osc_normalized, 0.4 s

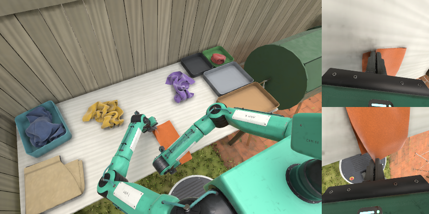R 318 113 21, 0 -47 -88, 0 -88 47, 2. L 596 121 20, 0 -47 -88, 0 -88 47, 2. Base. Camera 144 320 1067, 47 -25 -85, -44 -90 2

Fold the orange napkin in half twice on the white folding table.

[-0.001, 0.004, 0.004, -0.006, -0.011, 0.000, 0.71, -0.001, 0.004, 0.009, -0.001, 0.001, -0.007, 0.71, 0.000, 0.000, 0.000]
